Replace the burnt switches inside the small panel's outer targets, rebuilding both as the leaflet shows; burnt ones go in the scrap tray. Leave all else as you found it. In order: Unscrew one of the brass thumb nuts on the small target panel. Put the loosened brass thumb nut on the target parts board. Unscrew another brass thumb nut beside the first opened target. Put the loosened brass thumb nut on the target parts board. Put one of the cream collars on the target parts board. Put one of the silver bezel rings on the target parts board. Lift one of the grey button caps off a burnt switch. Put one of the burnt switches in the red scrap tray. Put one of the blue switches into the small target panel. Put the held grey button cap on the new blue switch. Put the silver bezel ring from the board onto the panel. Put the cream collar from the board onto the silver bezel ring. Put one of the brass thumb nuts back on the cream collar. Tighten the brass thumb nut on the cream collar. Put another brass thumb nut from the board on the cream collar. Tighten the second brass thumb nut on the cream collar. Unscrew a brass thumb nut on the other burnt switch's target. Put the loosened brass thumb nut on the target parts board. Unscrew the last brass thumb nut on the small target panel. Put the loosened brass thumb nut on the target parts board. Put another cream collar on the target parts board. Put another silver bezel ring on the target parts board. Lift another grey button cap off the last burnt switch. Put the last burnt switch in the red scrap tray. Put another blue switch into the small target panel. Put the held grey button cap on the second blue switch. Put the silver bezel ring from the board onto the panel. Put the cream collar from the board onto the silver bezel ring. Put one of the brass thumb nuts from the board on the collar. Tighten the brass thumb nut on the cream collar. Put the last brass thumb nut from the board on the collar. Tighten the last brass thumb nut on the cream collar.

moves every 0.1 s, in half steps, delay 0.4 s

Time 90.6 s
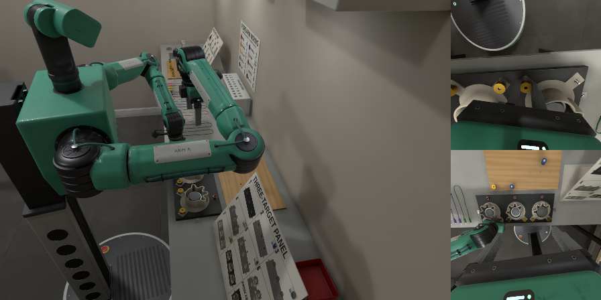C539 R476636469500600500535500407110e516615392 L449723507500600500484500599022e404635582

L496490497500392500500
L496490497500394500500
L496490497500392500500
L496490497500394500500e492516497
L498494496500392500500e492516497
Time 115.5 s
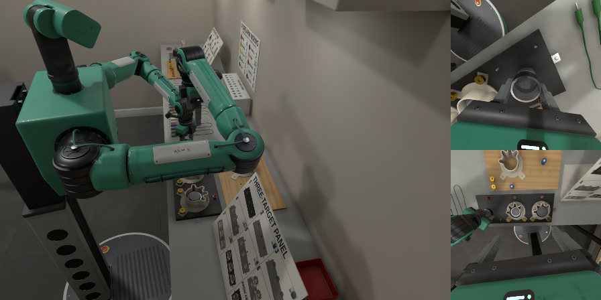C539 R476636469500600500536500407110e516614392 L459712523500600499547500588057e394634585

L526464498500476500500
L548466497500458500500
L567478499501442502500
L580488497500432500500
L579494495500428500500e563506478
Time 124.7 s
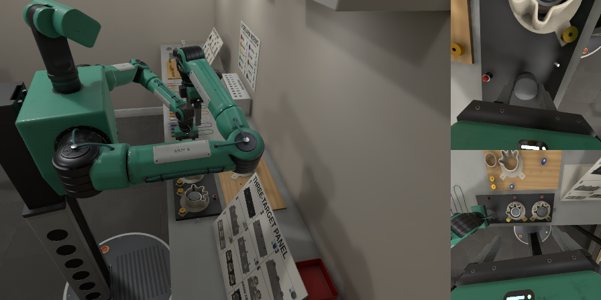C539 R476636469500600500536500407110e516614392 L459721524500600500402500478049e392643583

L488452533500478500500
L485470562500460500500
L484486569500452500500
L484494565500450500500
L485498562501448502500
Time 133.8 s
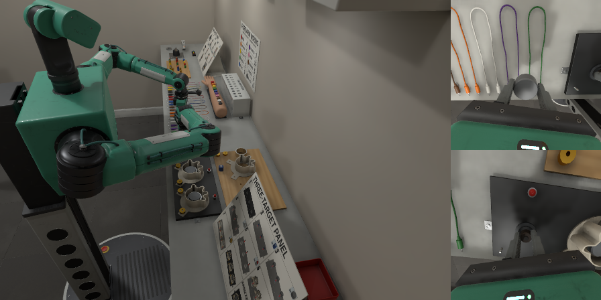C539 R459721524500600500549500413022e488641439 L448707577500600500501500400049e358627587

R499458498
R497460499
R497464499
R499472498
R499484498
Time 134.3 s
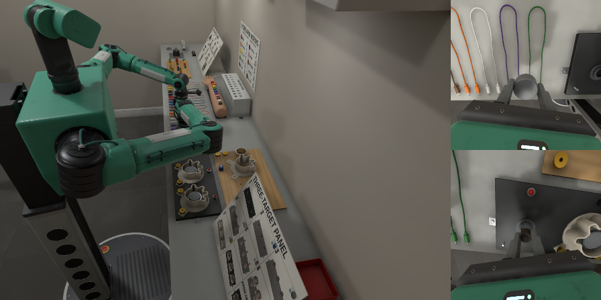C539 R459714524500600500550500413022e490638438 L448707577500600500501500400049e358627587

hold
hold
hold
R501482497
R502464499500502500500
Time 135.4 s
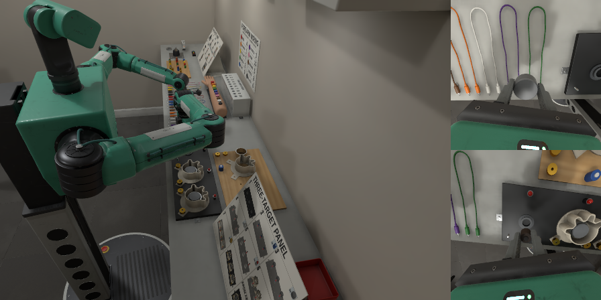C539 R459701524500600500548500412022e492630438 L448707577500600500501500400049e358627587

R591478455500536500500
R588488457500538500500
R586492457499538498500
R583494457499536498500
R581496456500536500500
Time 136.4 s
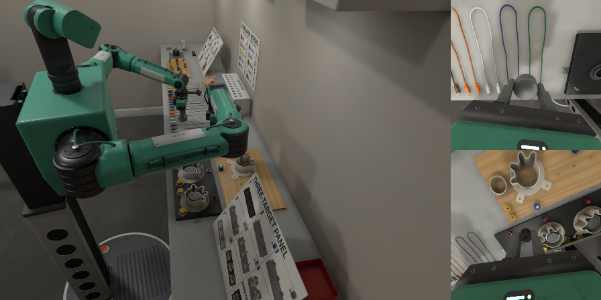C539 R498684506500600500492500400022e509620413 L448707577500600500501500400049e358627587

R574494459499538498500
R571494459499538498500
R571492454500536500500
R572492451500536500500
R573494446500536500500
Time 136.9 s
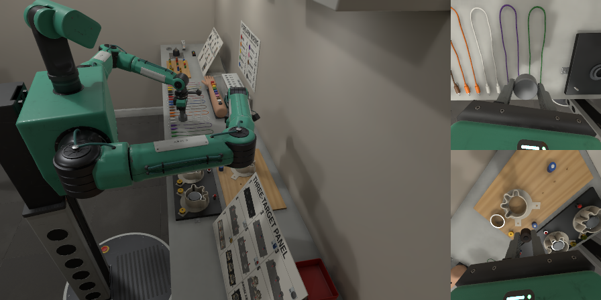C539 R521683494499600500456500410022e514620400 L448707577500600500501500400049e358627587

R572498442500536500500
R567500434502538499500
R562500425501538497500
R559498413499536498500
R551496408500536500500
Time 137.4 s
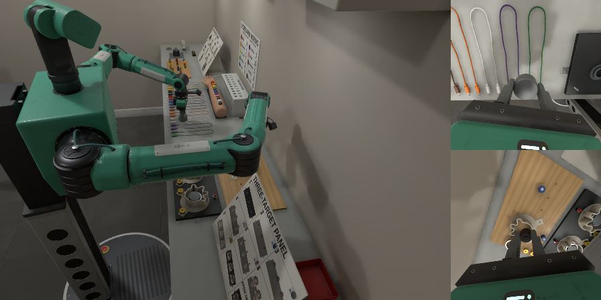C539 R538682484499600500430499428022e516619393 L448707577500600500501500400049e358627587

R545496400500536500500
R537498397500534500500
R531498396500528500500
R528500393500522500500
R528500393498514501500
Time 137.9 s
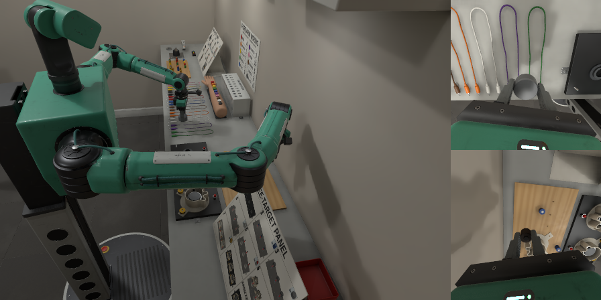C539 R557682460500600500409500460022e518619373 L448707577500600500501500400049e358627587

R527498391
R526496390
R525496388
R523498389
R522500391
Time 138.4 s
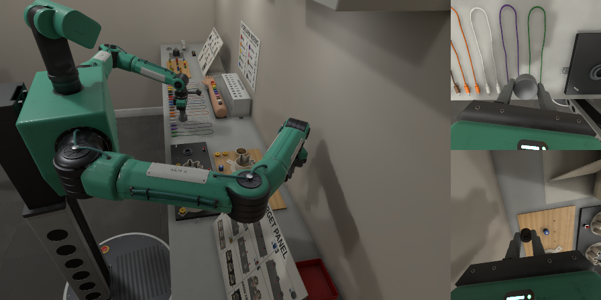C539 R565682435500600500402500479022e517619355 L448707576500600500501500400049e358627587

R522500399
R520498404
R516498422
R511498435
R508498451
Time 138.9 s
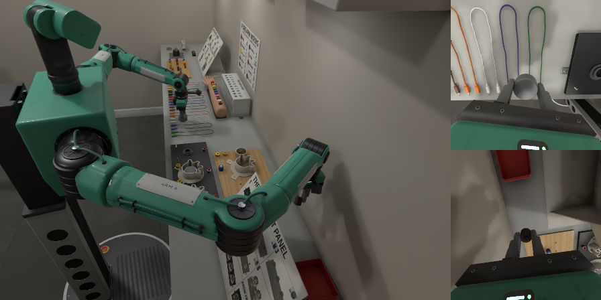C539 R572682406500600500402500479022e511619335 L448707576500600500501500400049e358627587

R505496466
R501498481
hold
hold
hold
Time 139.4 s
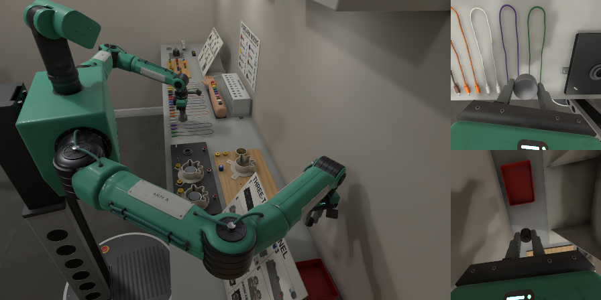C539 R576682387500600500402500479022e507619325 L448707576500600500501500400049e358627587

hold
hold
R498498501
hold
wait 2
Re502484504
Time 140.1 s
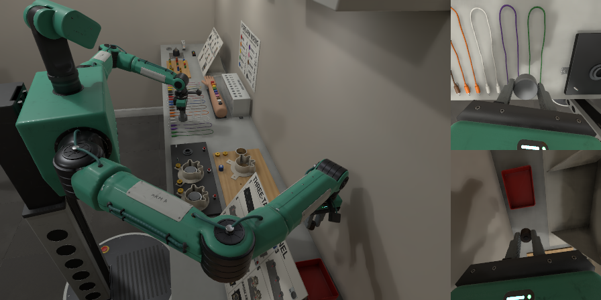C539 R577682385500600500402500479022e506619324 L448707576500600500501500400049e358627587

R497498499e504466507 Le504502500
R497496499502500499500e506456511
R497498499e504456512 Le507498501
Re506456515
Re506452520
Re504454521
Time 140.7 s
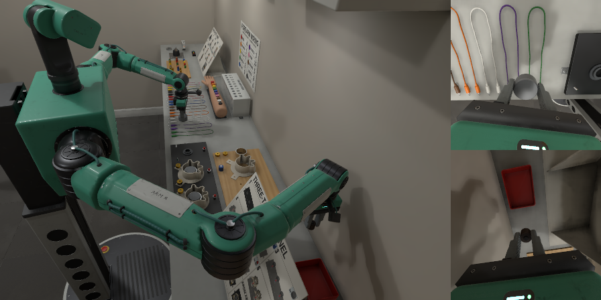C539 R577682385500600500402500479022e506616324 L448707576500600500501500400049e358627587

Re505454522
Re505454527
Re504456529 L499498498
Re503464528
hold
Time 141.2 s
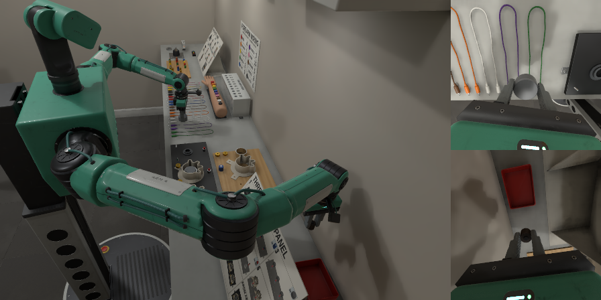C539 R576682385500600500402500479022e507603327 L448707576500600500501500400049e358626587

hold
hold
R501504488
R504510478
R509516466e501532484
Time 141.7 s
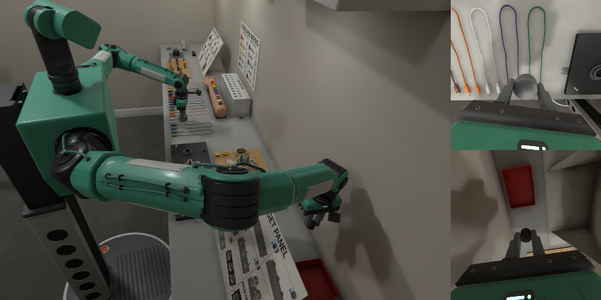C539 R576682385500600500402500479022e507593332 L448707576500600500501500400049e358626587

R512520458e500542478
R513528446e500552473
R514536441e497556472
R512546440e497548481
R509552448
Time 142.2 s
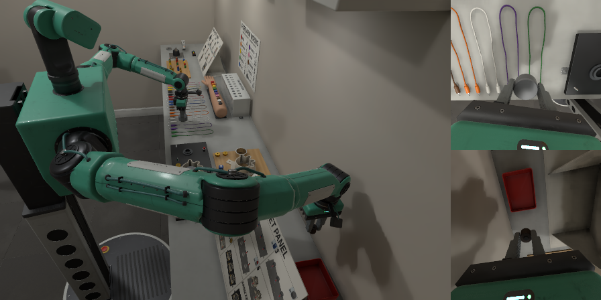C539 R578684381500600500402500479022e506596329 L448707576500600500501500400049e358626587

R506550468
R503546485
R501538493
R500528496
R498514496
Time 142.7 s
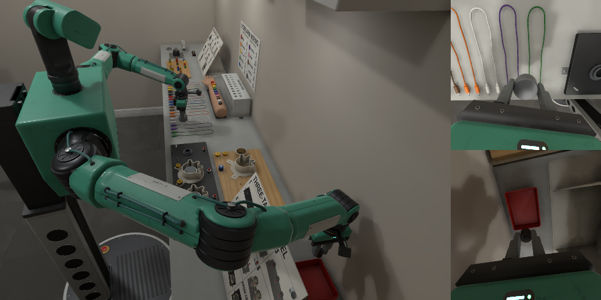C539 R582696366500600500402500479022e505609323 L448707576500600500501500400049e358626587

hold
hold
hold
hold
Re508484516
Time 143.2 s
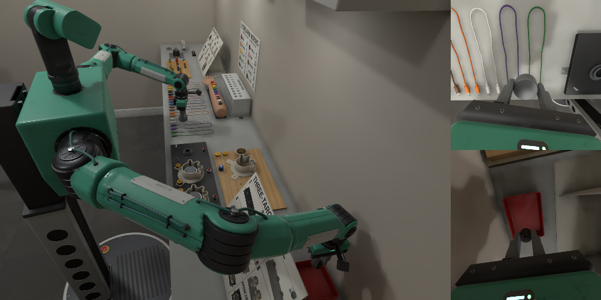C539 R582704364500600500402500479022e506612324 L448707576500600500501500400049e358626587

R498498501e509472522
Re512470528
Re510470528
Re511470530
hold
Re506492515
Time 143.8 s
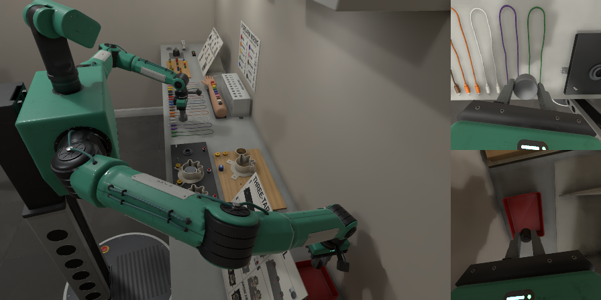C539 R582704364500600500402500479022e507608327 L448707576500600500501500400049e359626587

hold
hold
hold
R498510501
R497522504e507526505
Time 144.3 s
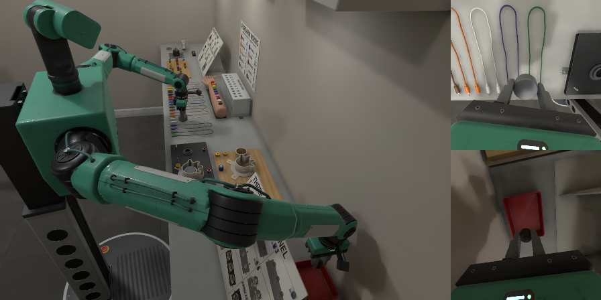C539 R582704364500600500402500479022e508603330 L448707576500600500501500400049e358626587

R496532505e507538501
R497538504e505542502
R498540505e507546505
R497538508e505542506
R497530506e505536506
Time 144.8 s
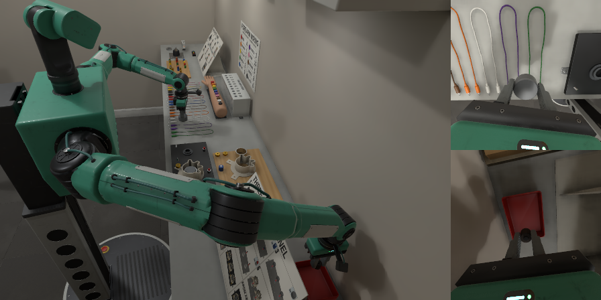C539 R582707365500600500402500479022e509606330 L448707576500600500501500400049e359626587

R496526505e505530504
R498512501e503518505
hold
hold
hold
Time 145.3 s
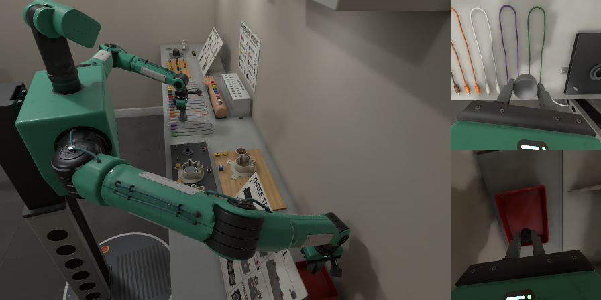C539 R582718367500600500402500479022e510616331 L448707576500600500501500400049e359626587

R498506501
R498512501e504520507
R499516498e502528504
R498514496e501526502
hold
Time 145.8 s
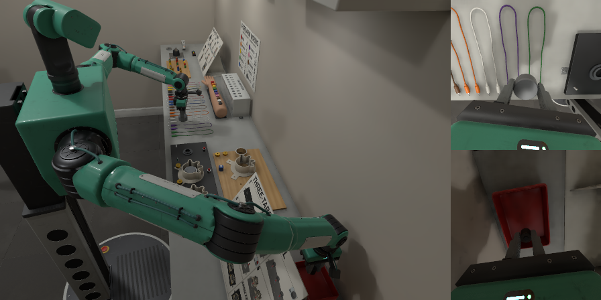C539 R582719367500600500402500479022e510616331 L448707576500600500501500400049e359626587

hold
hold
hold
R499498498500500500516
hold
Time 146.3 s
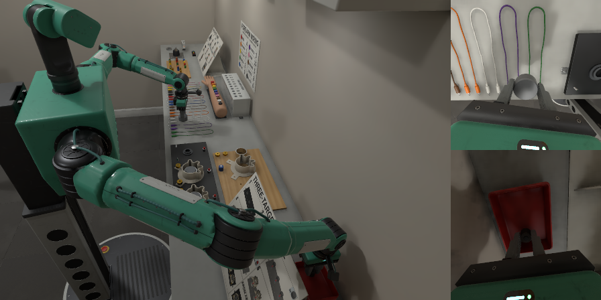C539 R582722367500600500402500479022e509620331 L448707576500600500501500400049e359626587

hold
hold
hold
hold
R497484499
R496466497
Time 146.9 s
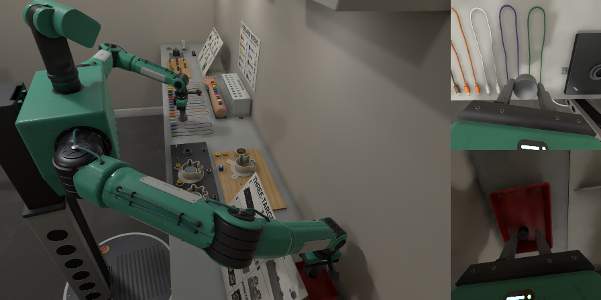C539 R582722367500600500402500479038e509620331 L448707576500600500501500400049e359626587

R496446497
R496434497
R497420499
R500408500
R497402506
R490402516e494454497
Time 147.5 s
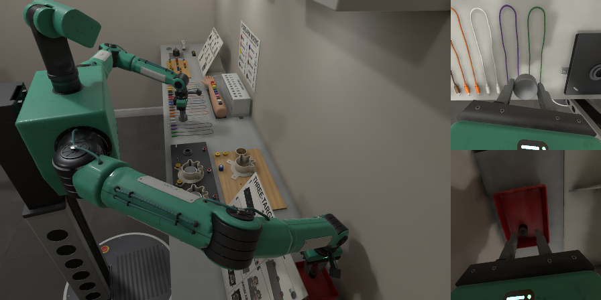C539 R582716367500600500402500479038e508617328 L448707576500600500501500400049e359626587

R485410540e499454507
R478424566e507462521
R473454586e514474536
R468482595e519486544
R470494599e524490551
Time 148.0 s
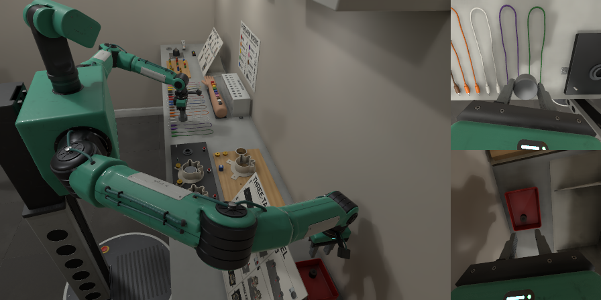C539 R581692368500600500402500479038e505606323 L448707576500600500501500400049e359626587

R470498599e525494557
R473498600e524496564
R475496603e524496568
R476492605
R472496602500498500500
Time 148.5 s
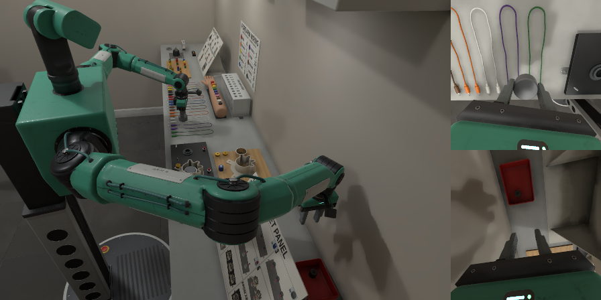C539 R574682391500600500402500479038e508599331 L448707576500600500501500400049e359626587

R472500602500490500500
R472498602502480499500
R474500597502472499500e511506578
R476498589502466499500e510506576
R477496582500462500500e506508569
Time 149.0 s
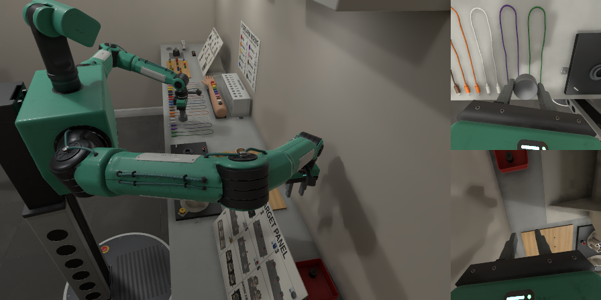C539 R568681419500600499402500478038e514597348 L448707576500600500501500400049e359626587

R478496570500462500500e505510561
R476500562501464502500e501512554
R473498561503464501500
R469500557502462499500
R463502555500462500500
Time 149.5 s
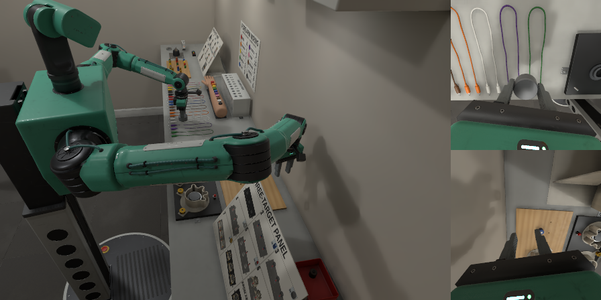C539 R561681445500600500412500453038e516598367 L448707577500600500501500400049e359626587

R462504553500462500500
R461504550502462499500
R458506545502464499500
R455506539500464500500
R453508536500464500500
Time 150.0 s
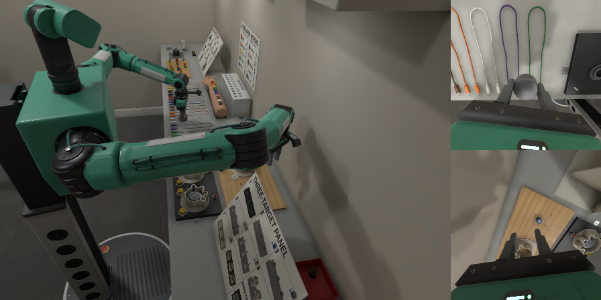C539 R554682462499600500433499426038e516600380 L448707576500600500501500400049e358626587

R450510533500462500500
R448510529500462500500
R443510530502462499500e495502530
R440512527502464499500
R438512523500464500500
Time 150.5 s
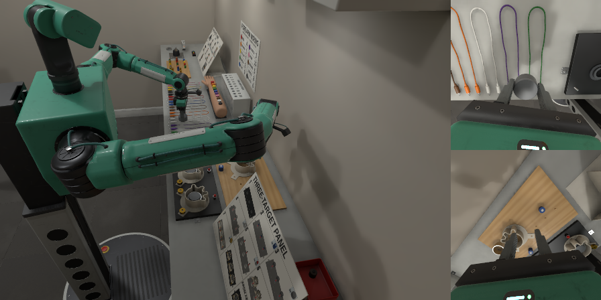C539 R542684474500600500462500408038e516602388 L448707576500600500501500400049e358626587

R438512523501462502500
R439514525501462502500
R438516528500464500500
R434518530500464500500
R432526529500462500500
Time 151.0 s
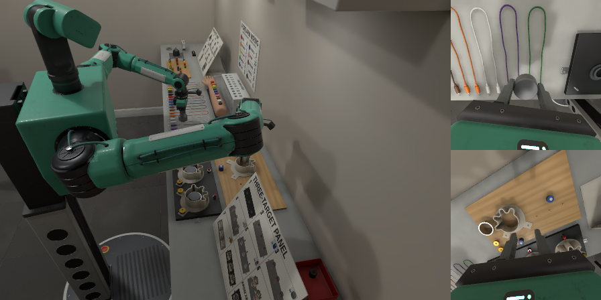C539 R526687483500600500499500400038e514603395 L448707576500600500501500400049e358626587

R433540528500464500500
R446558521500468500500
R461572516502472499500
R479570507503482501500e493544526
R493558499 Le504500500
